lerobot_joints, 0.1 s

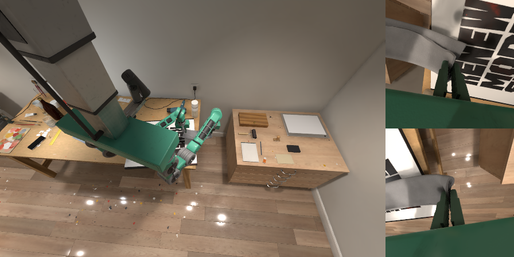R joints 15 0 65 46 122 153 80, 500 -349 911, -4 11 -99, 39 -91 -12, 7. L joints -40 6 63 40 137 130 13, 428 -145 911, 4 -11 -99, -33 94 -12, 10. Torso joints 265. Base. Camera -279 -533 2040, 55 24 -80, 38 -93 -2
{"right_j1.pos": 15.4, "right_j2.pos": 0.4, "right_j3.pos": 64.5, "right_j4.pos": 46.2, "right_j5.pos": 121.7, "right_j6.pos": 153.1, "right_j7.pos": 79.5, "right_grip.pos": 6, "left_j1.pos": -40.1, "left_j2.pos": 5.7, "left_j3.pos": 63.3, "left_j4.pos": 40.0, "left_j5.pos": 136.5, "left_j6.pos": 130.0, "left_j7.pos": 13.4, "left_grip.pos": 9, "t1.pos": 264.9, "forward.pos": 0.0, "left.pos": 0.0, "turn_left.pos": 0.0}

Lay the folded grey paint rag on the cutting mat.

{"right_j1.pos": 15.4, "right_j2.pos": 0.4, "right_j3.pos": 64.5, "right_j4.pos": 46.2, "right_j5.pos": 121.7, "right_j6.pos": 153.1, "right_j7.pos": 79.5, "right_grip.pos": 4, "left_j1.pos": -40.1, "left_j2.pos": 5.6, "left_j3.pos": 63.4, "left_j4.pos": 40.1, "left_j5.pos": 136.6, "left_j6.pos": 130.0, "left_j7.pos": 13.4, "left_grip.pos": 5, "t1.pos": 264.9, "forward.pos": -19.0, "left.pos": 60.2, "turn_left.pos": 0.1}
